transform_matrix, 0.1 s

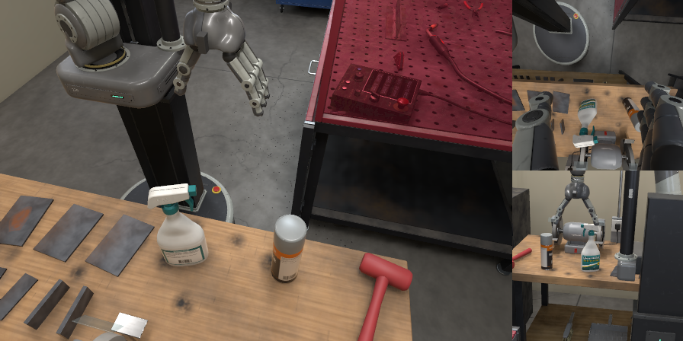R 220 402 345, 0 0 -100, 0 100 0, 152, tips 0 -92 176, 30 90 178, 0 90 178, -30 90 178. Camera 763 616 744, -64 -16 -75, -24 97 0
matrix: -1.000 0.000 0.000 0.220 0.000 1.000 0.000 0.402 0.000 0.000 -1.000 0.345; gripper: 0.152; thumb: 0.000 -0.092 0.176; index: 0.030 0.090 0.178; middle: 0.000 0.090 0.178; ring: -0.030 0.090 0.178

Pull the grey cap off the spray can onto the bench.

thumb: 0.000 -0.091 0.176; index: 0.030 0.089 0.178; middle: 0.000 0.089 0.178; ring: -0.030 0.089 0.178
